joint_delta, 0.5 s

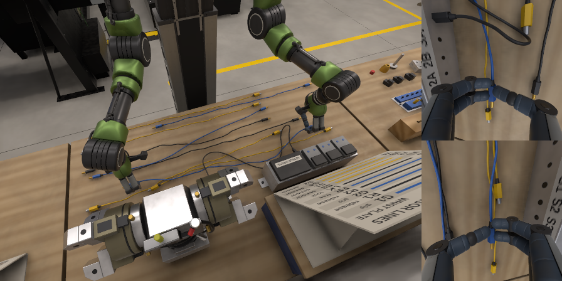R joints 22 3 84 -14 -110 -31, 430 -372 44, 22 3 -97, 97 13 23, 2, tips 0 -10 128, 12 8 131, -12 10 131. L joints 15 1 85 -10 -111 -22, 439 322 42, 23 -2 -97, -97 9 -23, 2, tips 0 10 127, 12 -9 131, -12 -10 131. Torso joints 818. Base. Camera 756 -206 691, -52 18 -84, 35 94 -1

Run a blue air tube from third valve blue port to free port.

R400394710441475262498t500509495i500489494m500489493 L473415687401499170498t500491495i500510494m500511493 B500500500
